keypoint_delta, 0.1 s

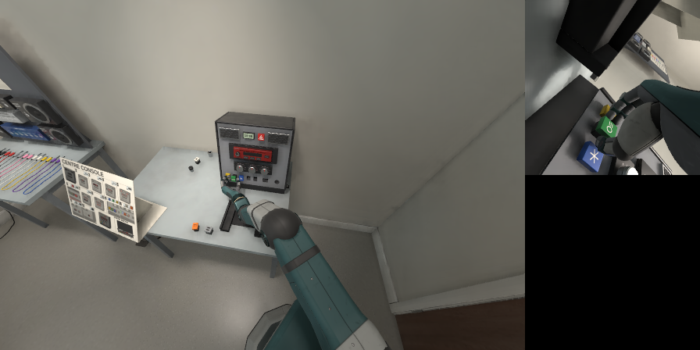R -152 698 599, 13 6 99, -99 -3 13, 29, tips 15 26 123, 21 68 124, 5 72 125. Base. Head 42 48. Camera 790, 0 74 67, 100 0 0

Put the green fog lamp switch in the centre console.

R500498495516501498483500503t500488502i500511502m500500500 B500500500
